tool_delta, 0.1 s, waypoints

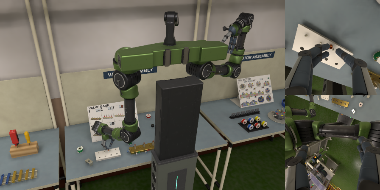R 526 446 1444, -42 85 -32, 63 53 57, 126, tips 0 -75 146, 12 74 147, -12 74 147. L -273 1236 1423, 1 100 0, 74 -1 67, 15, tips 0 17 146, 12 -15 146, -12 -15 146. Base. Camera 2111, 0 48 88, 100 0 0

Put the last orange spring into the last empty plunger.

R500500500 L501499501501500502499t500500500i500501500m500500500 B500500500
